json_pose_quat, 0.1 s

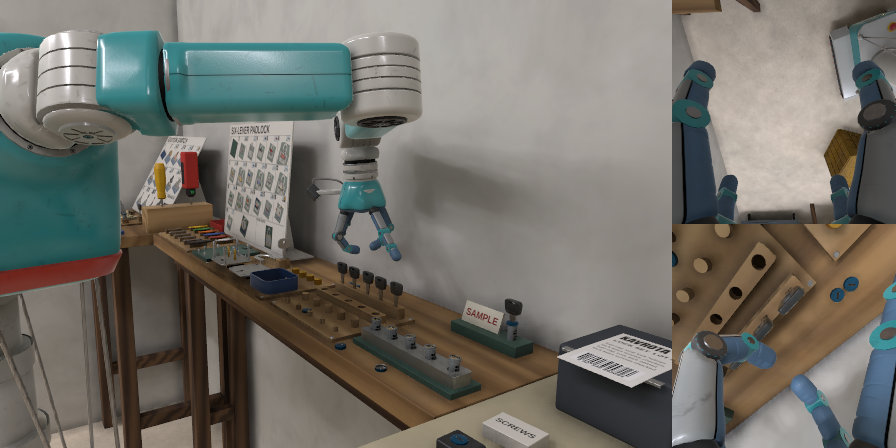R 503 -299 79, 5 -4 -100, 93 -35 6, 21, tips 0 -17 111, 95 0 110, 0 17 111, -95 0 110. L 269 502 236, 0 0 -100, 42 -91 0, 126, tips 0 73 123, 73 0 123, 0 -73 123, -73 0 123. Base. Camera -240 -864 294, 75 64 -18, 65 -76 0
{"right": {"position": [0.503, -0.299, 0.079], "rotation": [0.031, 0.823, 0.568, 0.012], "gripper": 0.021, "thumb": [0.000, -0.017, 0.111], "index": [0.095, 0.000, 0.110], "middle": [0.000, 0.017, 0.111], "ring": [-0.095, 0.000, 0.110]}, "left": {"position": [0.269, 0.502, 0.236], "rotation": [0.002, -0.976, -0.217, 0.000], "gripper": 0.126, "thumb": [0.000, 0.073, 0.123], "index": [0.073, 0.000, 0.123], "middle": [0.000, -0.073, 0.123], "ring": [-0.073, 0.000, 0.123]}, "base": [0.000, 0.000, 0.000]}

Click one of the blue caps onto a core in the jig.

{"right": {"position": [0.535, -0.258, 0.075], "rotation": [0.030, 0.840, 0.542, 0.019], "index": [0.097, 0.000, 0.108], "ring": [-0.097, 0.000, 0.108]}, "left": {"rotation": [0.002, -0.976, -0.217, 0.001], "index": [0.072, 0.000, 0.123]}}
